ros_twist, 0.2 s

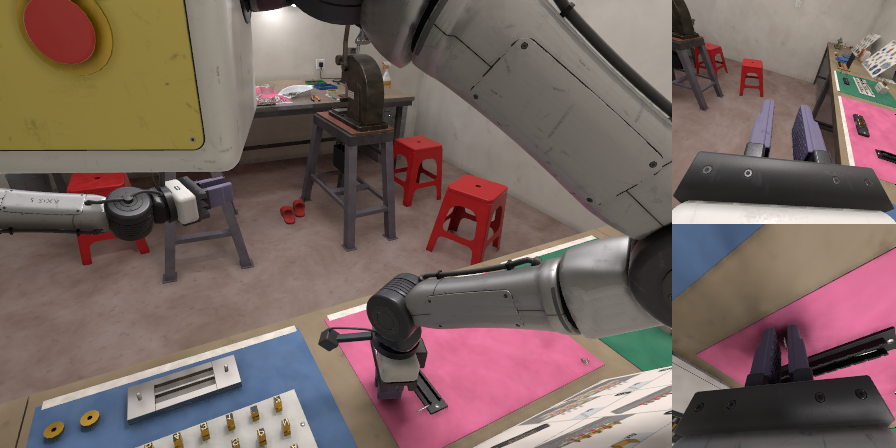R 44 -332 19, 0 0 -100, 100 -2 0, 12. L 371 -43 221, 56 -83 0, -83 -56 0, 24. Base. Camera -339 -189 554, 86 -11 -51, -10 -99 3

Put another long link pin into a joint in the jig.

right_twist: {linear: {x: 0.001, y: 0.002, z: -0.017}, angular: {x: 0.00, y: 0.00, z: 0.00}}
right_gripper: {position: 0.012}
left_twist: {linear: {x: 0.000, y: 0.000, z: 0.000}, angular: {x: 0.00, y: 0.00, z: 0.00}}
left_gripper: {position: 0.024}
cmd_vel: {linear: {x: 0.000, y: 0.000}, angular: {z: 0.00}}
